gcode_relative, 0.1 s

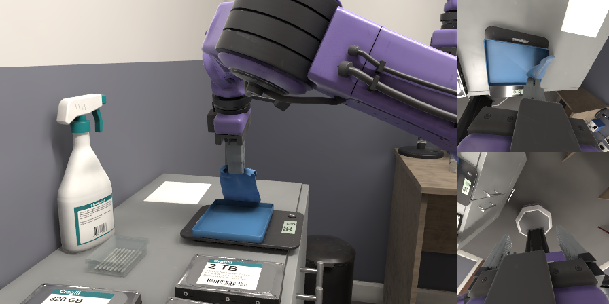R 356 -40 258, 0 0 -100, 0 -100 0, 94. L 579 280 129, 22 -21 -95, 67 -67 31, 3. Camera -69 699 337, 83 -51 -23, -53 -85 0

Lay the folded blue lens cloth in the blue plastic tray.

T2 G91 G1 X-5.6 Y5.8 Z-8.3 A-1.2 B-1.4 C0.0 S3.2
